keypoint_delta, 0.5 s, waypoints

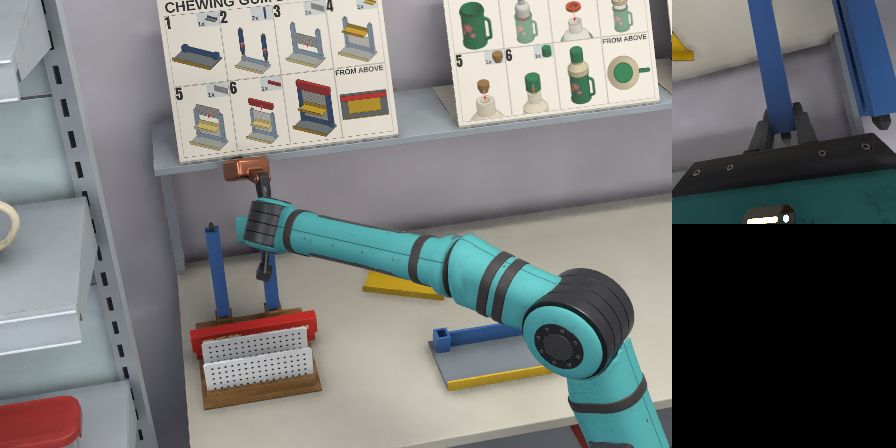R -179 945 1440, -16 55 82, -98 0 -19, 26. Camera 1168, -2 55 84, 100 4 0

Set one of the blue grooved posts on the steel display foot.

R501483500474501494524501504
